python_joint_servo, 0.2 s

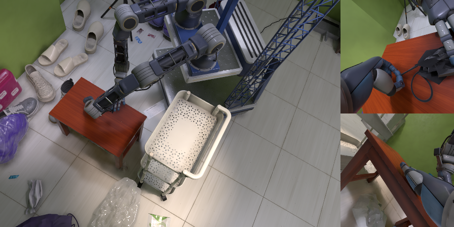R joints -7 90 11 90 -57 -48 -2, 641 145 312, 10 35 -93, 40 84 36, 25, tips 46 87 62, 22 120 82, 4 129 85, -15 122 82. L joints 19 92 16 45 27 51 -116, 801 159 356, 0 0 -100, -19 98 0, 0, tips 15 -33 90, 16 -43 92, 6 -38 53, -8 -36 47. Torso joints 256. Camera 794 878 1842, -25 -35 -90, -95 28 16
right.servo_j([-0.126, 1.562, 0.196, 1.563, -0.991, -0.839, -0.042])
right.gripper.move(0.025)
right.move_thumb(0.046, 0.087, 0.062)
right.move_index(0.022, 0.120, 0.082)
right.move_middle(0.004, 0.129, 0.085)
right.move_ring(-0.015, 0.122, 0.082)
left.servo_j([0.325, 1.610, 0.279, 0.782, 0.470, 0.899, -2.023])
left.gripper.move(0.000)
left.move_thumb(0.015, -0.033, 0.090)
left.move_index(0.016, -0.043, 0.092)
left.move_middle(0.006, -0.038, 0.053)
left.move_ring(-0.008, -0.036, 0.047)
torso.move(0.256)

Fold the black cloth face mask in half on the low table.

right.servo_j([-0.130, 1.563, 0.195, 1.560, -0.993, -0.820, -0.029])
right.move_index(0.022, 0.120, 0.081)
right.move_middle(0.004, 0.129, 0.086)
right.move_ring(-0.015, 0.113, 0.091)
left.servo_j([0.336, 1.626, 0.275, 0.749, 0.471, 0.914, -2.014])
left.move_thumb(0.015, -0.038, 0.088)
left.move_index(0.017, -0.037, 0.088)
left.move_middle(0.006, -0.037, 0.053)
